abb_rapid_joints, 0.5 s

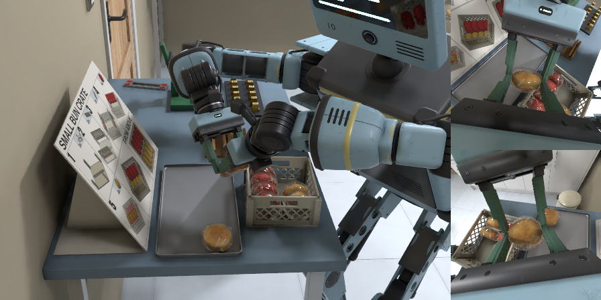R joints 125 56 -77 113 -66 57 -23, 505 -119 131, 15 73 -67, 98 -20 0, 64. L joints 147 15 -104 84 -37 53 133, 510 -95 145, -14 -65 -74, -98 20 0, 61. Torso joints 307. Base. Camera 1172 625 756, -57 -65 -51, -76 65 1
T_ROB_R: MoveAbsJ [124.8,55.7,-77.4,113.4,-66.1,57.2,-23.4], vmax, fine, tool0;
T_ROB_R: g_MoveTo 63.8;
T_ROB_L: MoveAbsJ [146.9,14.9,-104.2,84.2,-37.1,53.0,132.7], vmax, fine, tool0;
T_ROB_L: g_MoveTo 60.7;
Set_torso [306.8];
Set_base [0.0,0.0,0.0];

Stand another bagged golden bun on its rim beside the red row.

T_ROB_R: g_MoveTo 61.2;
T_ROB_L: g_MoveTo 52.0;
Set_base [-0.1,-0.1,0.0];
